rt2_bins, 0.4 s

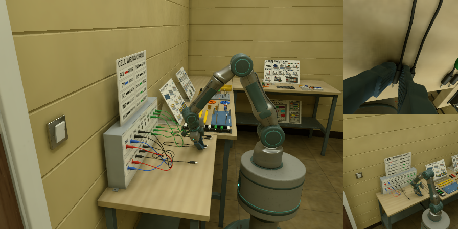R 406 -10 14, -22 -39 -90, 7 -92 38, 10. Base. Camera 125 1365 716, 30 -89 -34, -95 -32 0

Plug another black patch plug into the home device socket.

0 128 128 127 127 127 128 242 128 128 128
